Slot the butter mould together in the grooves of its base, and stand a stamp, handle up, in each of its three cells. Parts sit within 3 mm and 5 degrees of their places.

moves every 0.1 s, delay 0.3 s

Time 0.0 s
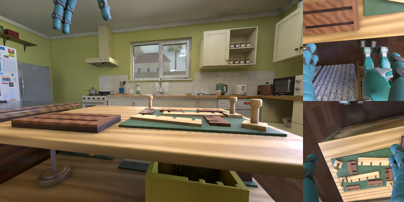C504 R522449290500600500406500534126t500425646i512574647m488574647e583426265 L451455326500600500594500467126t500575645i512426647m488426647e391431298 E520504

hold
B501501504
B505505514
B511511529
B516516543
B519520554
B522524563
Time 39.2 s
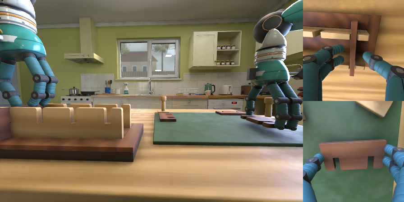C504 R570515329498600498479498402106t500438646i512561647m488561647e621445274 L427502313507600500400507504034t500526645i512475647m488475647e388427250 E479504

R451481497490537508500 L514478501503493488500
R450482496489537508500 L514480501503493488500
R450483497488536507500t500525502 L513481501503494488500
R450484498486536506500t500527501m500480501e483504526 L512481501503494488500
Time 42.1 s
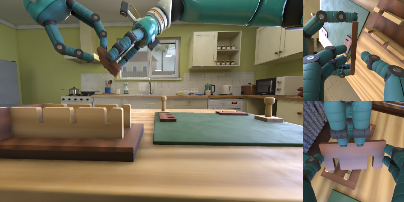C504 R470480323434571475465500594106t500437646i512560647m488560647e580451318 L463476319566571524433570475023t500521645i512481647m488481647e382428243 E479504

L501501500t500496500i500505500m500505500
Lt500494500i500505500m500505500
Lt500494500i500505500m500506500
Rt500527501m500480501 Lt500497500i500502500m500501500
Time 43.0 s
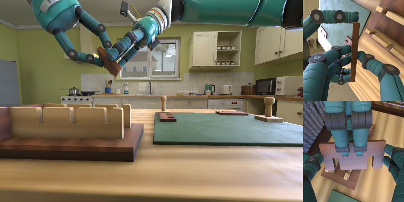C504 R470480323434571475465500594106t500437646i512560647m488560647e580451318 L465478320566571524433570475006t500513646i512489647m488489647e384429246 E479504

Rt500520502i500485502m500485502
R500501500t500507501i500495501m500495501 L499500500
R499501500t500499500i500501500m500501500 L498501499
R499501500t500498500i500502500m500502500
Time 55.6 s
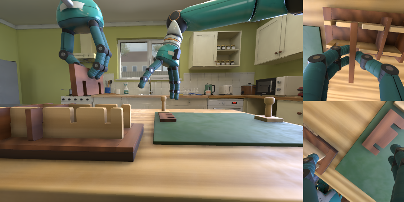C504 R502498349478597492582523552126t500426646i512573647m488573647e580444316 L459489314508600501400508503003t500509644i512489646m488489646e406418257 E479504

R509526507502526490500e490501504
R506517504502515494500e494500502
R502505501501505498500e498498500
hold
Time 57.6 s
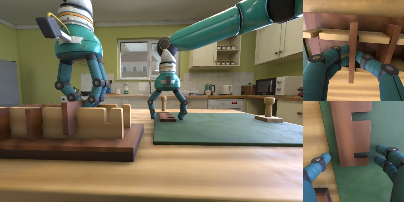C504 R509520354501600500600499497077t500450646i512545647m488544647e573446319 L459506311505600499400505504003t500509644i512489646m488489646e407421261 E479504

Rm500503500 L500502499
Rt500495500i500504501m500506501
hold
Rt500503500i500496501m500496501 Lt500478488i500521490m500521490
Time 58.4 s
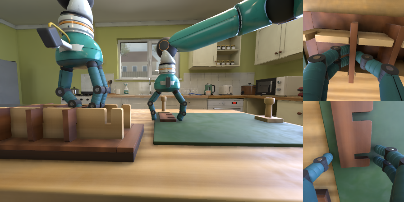C504 R509520354502600500600498497072t500454646i512544647m488544647e572447320 L459508312505600500400505504004t500510645i512489646m488489646e407423262 E480504

Rt500519496i500489498m500489498 Lt500503500i500496500m500496500
Rt500531491i500480495m500480495 Lt500513500i500488500m500488500
Rt500535489i500478495m500478495
Rt500537487i500474493m500475493 Li500492500m500492500
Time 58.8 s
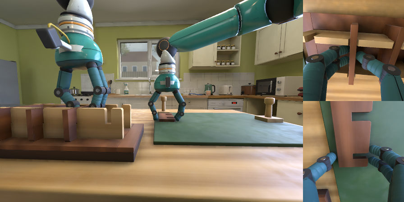C504 R508520354502600500600498497059t500459646i512535646m488535646e572447320 L459509311505600499400505504010t500513645i512486647m488486647e407423262 E480504

hold
hold
hold
Lt500501501
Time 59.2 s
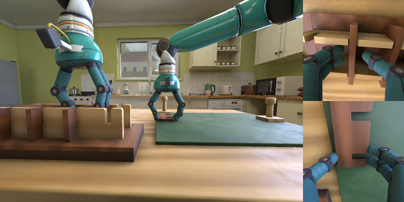C504 R508520354501600500600499497050t500464645i512531645m488530645e572447320 L459509311505600499400505504031t500524645i512476647m488476647e407423262 E479504

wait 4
R502499500 L501485501501507498500
R502496500 L500470501503514496500
R502493500 L498468501505524494500
R500490499 L497475501507532493500
R497488497499499502500t500535488 L496479502509536492500
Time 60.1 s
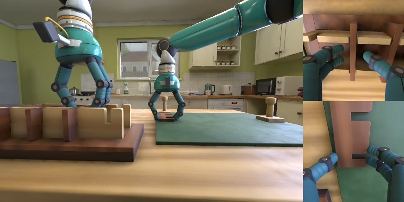C504 R508520353501600500600499497049t500464645i512531645m488530645e572447319 L459504311507600500401507511034t500526646i512475647m488475647e406422261 E479504

R495486495499498503500 L496480503510537492500
R494486493499498504500t500534488m500476493 L495482503511536493500
R493485492498498504500 L496482503512536494500
R491485490498497506500 L496483502514536494500e483510491
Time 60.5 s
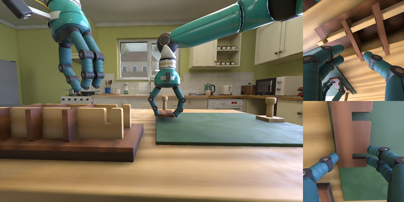C504 R508516353499600499600501498049t500465645i512532646m488531646e573446319 L458493312519598505418513555034t500526646i512475647m488475647e397424256 E479504

R489485488498496507500 L496483502515535494500e484509490
R487485486497496508500t500533489i500475493 L496484502517535495500
R486484486497496509500 L496485502518534496500
R482481481497494512500 L495484502519533496500
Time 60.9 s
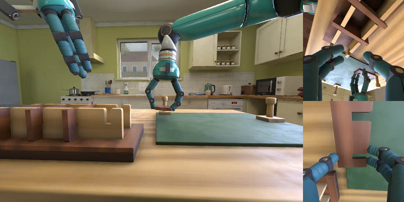C504 R504510349492600497600508502049t500465645i512532646m488531646e575444318 L456486314532594510459504591034t500526646i512475647m488475647e389429252 E479504

R477477475496493515500 L496484502519533496500
R475475471496492517500e509497495 L497485503521533497500
R474474470496492518500e511497494 L497486504522532498500
R473474470497492519500 L498486503523531498500
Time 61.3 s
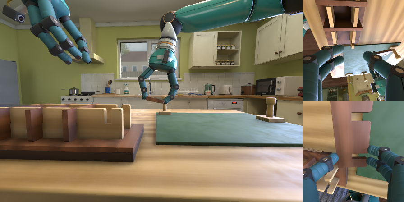C504 R497502341477597492597524509049t500465645i512532646m488531646e578443316 L455478315545588516507479598034t500526646i512475647m488475647e382434248 E479504

R473476471497493518500 L499486503524530498500
R474477471498493518500 L500488504526529498500e492511495
R476477472498493518500 L502491505526527499500
R479480476499494515500 L508499506521522500500
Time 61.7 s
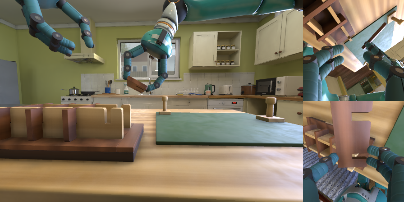C504 R485490328454587483586549518049t500465645i512532646m488531646e582442314 L454472316556581520547449572034t500526646i512475647m488475647e378440246 E479504

R483485482499496512500 L512507507515515500500
R490492491499498507500 L509507505508508499500
R497497497
hold
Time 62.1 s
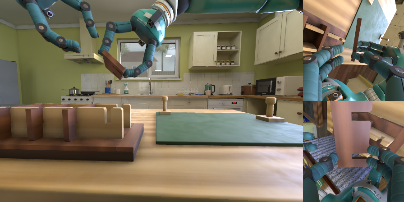C504 R474481317437574477570567524049t500465645i512532646m488531646e584444314 L457469318565573524566431531034t500526646i512475647m488475647e375445246 E479504

hold
hold
hold
L504505501498501500500t500494500i500505500m500505500
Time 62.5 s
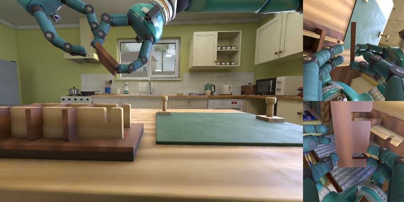C504 R473479315434571476567570524049t500465645i512532646m488531646e584444314 L458470319566571524566429525034t500526646i512475647m488475647e375447247 E479504

L508510502497501500500
L512513503497501500500t500494500i500505500m500505500
L513514504t500494500i500505500m500505500
L510512503t500494500i500505500m500505500
R500500500 L507508501t500494500i500505500m500505500
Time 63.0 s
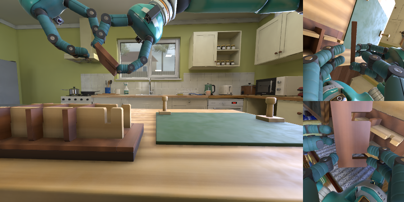C504 R473479315434571476567570524049t500465645i512532646m488531646e584444314 L460472319567571522566430526027t500522646i512478647m488478647e376448249 E479504

Lt500494500i500505500m500506500
Lt500494500i500505500m500505500
L500500500t500494500i500505500m500506500
Lt500500499i500506500m500506500
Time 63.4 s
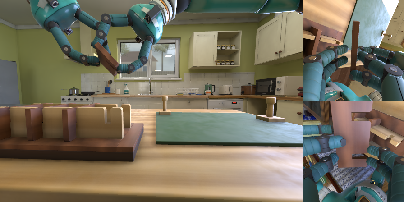C504 R473479315434571476567570524049t500465645i512532646m488531646e584444314 L464477321567572521567430527015t500515646i512483647m488483647e378450252 E479504

Lt500497498i500502499m500502499
Lt500485492i500510495m500510495
Lt500472485i500517491m500518491
Lt500466479i500524487m500524487
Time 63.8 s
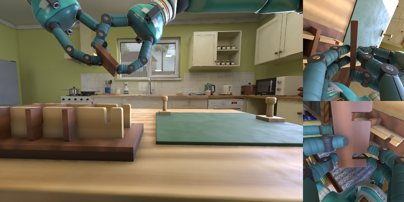C504 R473480315434571476567570524049t500465645i512532646m488531646e584444314 L464477321567572521567430527007t500512647i512488647m488488647e378450252 E479504

hold
Lt500469480
Rt500525493i500481495m500482495 Lm500524487
Rt500509499i500493499m500494499
R501501500t500499500i500501500m500501500 L500501499
R501501499t500498500i500502500m500502500
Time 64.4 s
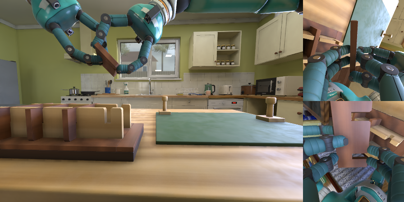C504 R473479315434571476567570524050t500464645i512532646m488531646e584444314 L464477321567572521567430527003t500510645i512489646m488489646e378450252 E479504

R503499500t500497500i500503500m500503500 L501501499
R517489505501500498500t500497500i500504500m500504500
R534481510503500494500t500490500i500511500m500511500e518490486 L501501499500501502500
R549485512505500487500t500493500m500511501e520487483 L504503497500503509500
R557495512507500480500t500496500 L508505494500506516500
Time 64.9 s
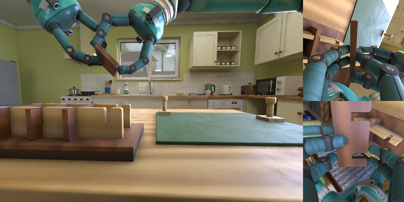C504 R474479315435572476567570524056t500461645i512534646m488533646e584445314 L465478320567572521567430527003t500510645i512489646m488489646e378450252 E479504

R561502515509500476500i500503500 L512507491500509522500
R562504517509500475500 L513508490499510525500
R562505516509500474500 L513508491498510526500
R562506514509500474500 L513509491498511526500
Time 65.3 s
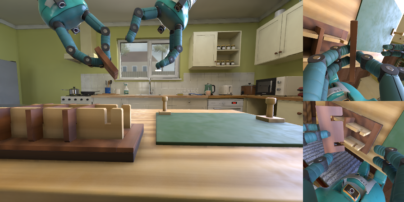C504 R496475321451586483580552530073t500454645i512544646m488544647e592441308 L467480318555582517579442522003t500510645i512489646m488489646e381446255 E479504

R556505513509500476500e508496491 L513510490497512525500e542479519
R547504512507500480500e506497493 L512512489495512524500e543482518
R528502508505499487500 L510516491495510520500
L508518495496507515500
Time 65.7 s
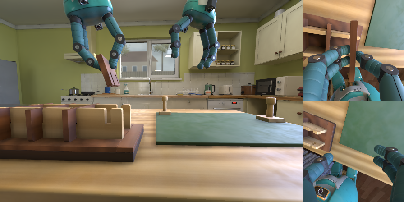C504 R523477327485599495593516534073t500454645i512545646m488545647e597439303 L471484314523597508597476508003t500510645i512489646m488489646e396437264 E479504

R500501501 L504513498498504509500
L501505499
hold
hold
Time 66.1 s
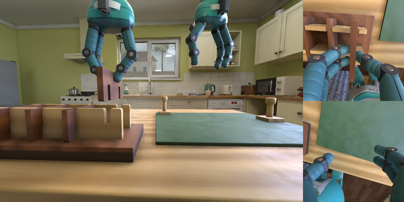C504 R533478330500600501594500535073t500454645i512545646m488545647e599439301 L475491310497600500600503496003t500510645i512489646m488489646e412433270 E479504

L501503500501501499500
L502506500
L502506500500501499500
L501506500
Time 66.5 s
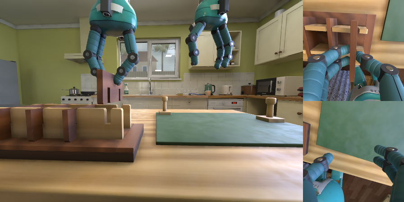C504 R533478330500600501594500535073t500454645i512545646m488545647e599439301 L475492310495600501600505495003t500510645i512489646m488489646e413433271 E479504

L501507500
L500509500
L500512500
L500515500
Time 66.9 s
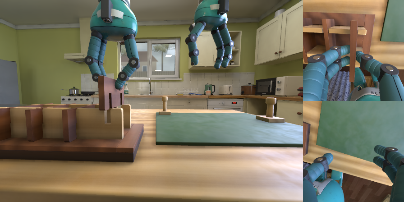C504 R533478330500600501594500535073t500454645i512545646m488545647e599439301 L475495310497600501600503494003t500510645i512489646m488489646e413434272 E479504

L501517500
L500517500
L500517500
L500516500
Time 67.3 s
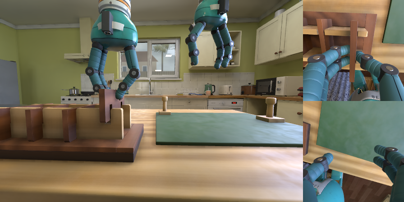C504 R533478330500600501594500535073t500454645i512545646m488545647e599439301 L475500310497600501600503494003t500510645i512489646m488489646e412437273 E479504

L500512500
L500507500
L500503500
Lt500470482i500525487m500525487
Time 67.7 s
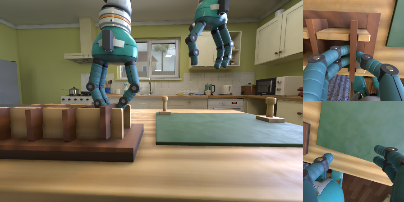C504 R533478330500600501594500535073t500454645i512545646m488545647e599439301 L475507310497600501600503494003t500510645i512489646m488489646e412440274 E479504

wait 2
Lt500484492i500513494m500513494
L499502499t500500499i500501500m500501500
Lt500501500i500499500m500499500
Lt500502500i500498500m500498500
Lt500503500i500496500m500496500
L500500500t500508500i500492500m500492500
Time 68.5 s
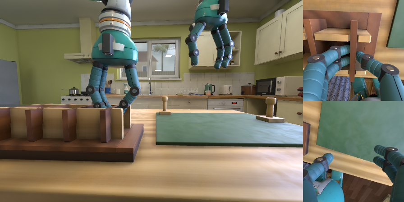C504 R533478330500600501594500535073t500454645i512545646m488545647e599439301 L475508310497600501600503494006t500511645i512488646m488488647e412441274 E479504

Lt500514500i500488500m500488500
Lt500511500i500491500
Lm500494500
hold
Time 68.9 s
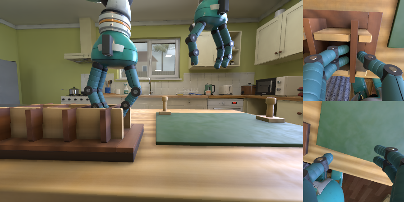C504 R533478330500600501594500535073t500454645i512545646m488545647e599439301 L475508310497600501600503494017t500517645i512483647m488483647e412441275 E479504

hold
hold
L499490500
L497473499e499485493
L486464495e489480486
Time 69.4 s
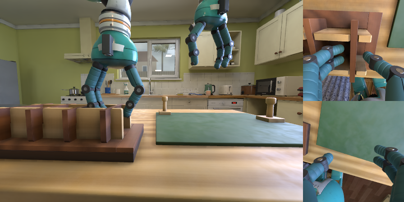C504 R533478330500600501594500535073t500454645i512545646m488545647e599439301 L475508310497600501600503494033t500526645i512475647m488475647e412441275 E479504

L469466487e473483478
L455473482500500499500e460490472
L447480480e455495467
L445484480e456498464
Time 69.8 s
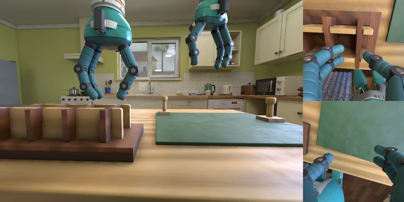C504 R533478330500600501594500535073t500454645i512545646m488545647e599439301 L471497309497600501600503494034t500526645i512475647m488475647e410436271 E479504

L445487479499500500500e459500461
L446488478e462502459
L446490478499500499500e465504457
L446491479e470505457
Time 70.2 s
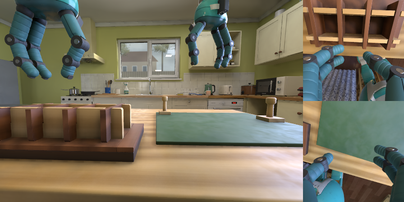C504 R533478330500600501594500535073t500454645i512545646m488545647e599439301 L449489300498600502600502494034t500526645i512475647m488475647e391433258 E480504

L447491479
L447491479499500500500
L446490479
L449490480499500500500
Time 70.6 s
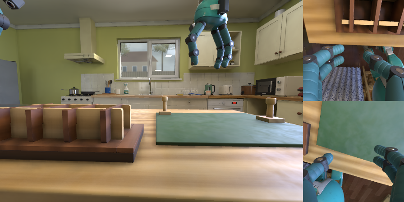C504 R533478330500600501594500535073t500454645i512545646m488545647e599439301 L425484291499600501600501494034t500526645i512475647m488475647e376435239 E480504

L456491481
L470494486
L486497494
hold
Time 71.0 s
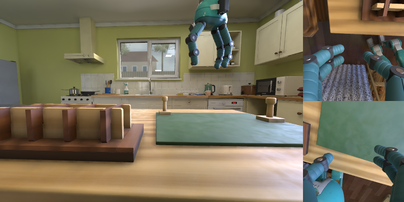C504 R533478330500600501594500535073t500454645i512545646m488545647e599439301 L403480282500600501600500494034t500526645i512475647m488475647e367439221 E479504

hold
hold
R491506519500496500500t500509500i500491500m500492500
R483512539500492500500t500513500i500487500m500488500
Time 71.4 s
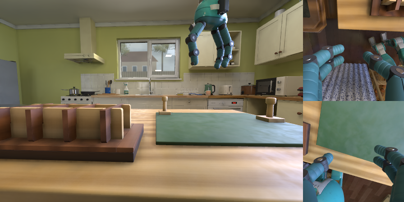C504 R533478330500600501594500535073t500454645i512545646m488545647e599439301 L397479279500600500600500494034t500526645i512475647m488475647e366440214 E479504

R478518552499489500500t500512500m500488500
R476519557500488500500t500504500i500497500m500497500e463504525
R476519558500487500500t500515497i500488498m500488498e457504525
R477517557501487500500t500504500i500497500m500496500
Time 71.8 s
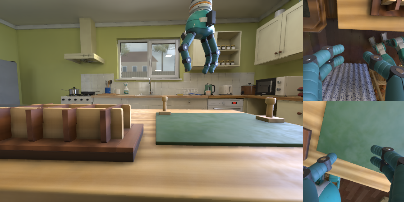C504 R528481341500600500591500542056t500463645i512536646m488537647e594439305 L398479279500600500600500494034t500526645i512475647m488475647e366440215 E479504

R477518557501487500500t500513497i500489498m500488498
R478518556501488500500t500494501i500504501m500503500
R480520548501490500500t500494501i500504501
R483522538501491500500m500506501
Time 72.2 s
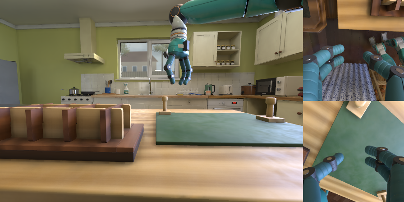C504 R518489365500600499581501558038t500473644i512528646m488528646e576442316 L398479279499600500600501494034t500526645i512475647m488475647e366440215 E479504

R489515523
R496506509502498500500
hold
hold
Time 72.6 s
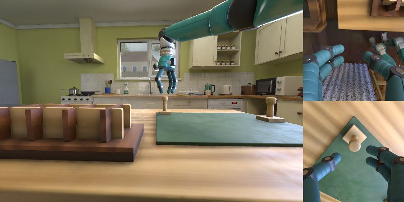C504 R510498384500600498572501569045t500468645i512531646m488531646e554449323 L398479279499600500600501494034t500526645i512475647m488475647e366440215 E479504

R500504500
R499508500501500501500
R500510500
R501510500
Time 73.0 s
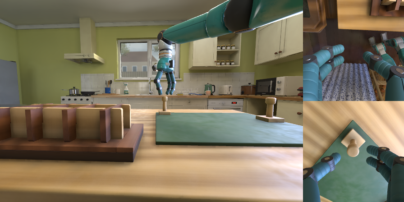C504 R510498385500600500572500570046t500468645i512531646m488531646e551450324 L398479279500600500600500494034t500526645i512475647m488475647e366440215 E479504

R500509500
R499507500
R500506500
R500504500
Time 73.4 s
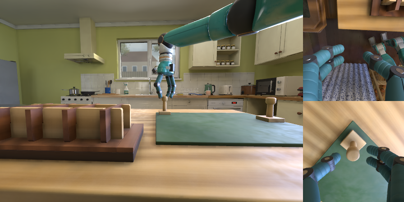C504 R510502385499600501572500570046t500468645i512531646m488531646e554452324 L398479279500600500600500494034t500526645i512475647m488475647e366440215 E479504

R500502500
hold
hold
hold
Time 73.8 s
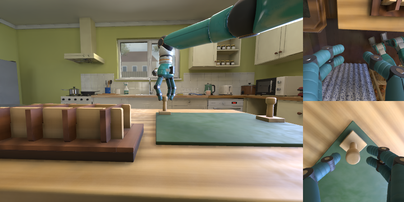C504 R510505385499600501572500570046t500468645i512531646m488531646e554453324 L398479279500600500600500494034t500526645i512475647m488475647e366440215 E479504

Rt500504500i500495500m500495500
hold
Rt500504500i500495500
Rt500504500i500495500m500495500
Rt500504500i500495500m500495500
Rt500504500i500495500
Rt500504500i500495500m500495500
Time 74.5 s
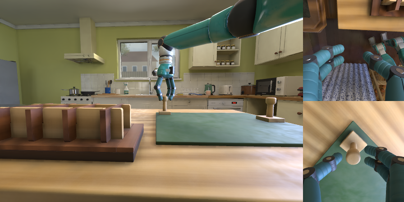C504 R510505385499600501572500570038t500471645i512527646m488527646e554453324 L398479279500600500600500494034t500526645i512475647m488475647e366440215 E479504

Rt500504500i500495500m500496500
Rt500504500i500495500m500496500
Rt500504500i500495500m500495500
Rt500504500i500495500
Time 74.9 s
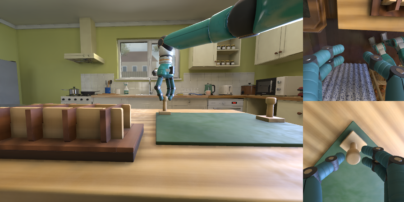C504 R510505385499600501572500570028t500476645i512521646m488522646e554453324 L398479279500600500600500494034t500526645i512475647m488475647e366440215 E479504

Rt500504500i500495500m500495500
Rt500499500i500501500m500495500
Rt500502499i500498499m500498499
Rt500507497i500495498m500496498
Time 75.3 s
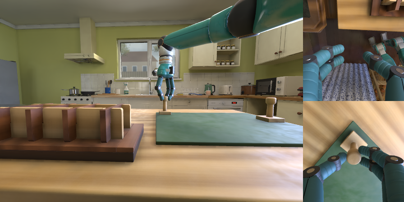C504 R510505385499600501572500570018t500480646i512516647m488516647e554453324 L398479279500600500600500494034t500526645i512475647m488475647e366440215 E479504

Rt500509497i500494498
hold
Ri500494498
Rm500495498
hold
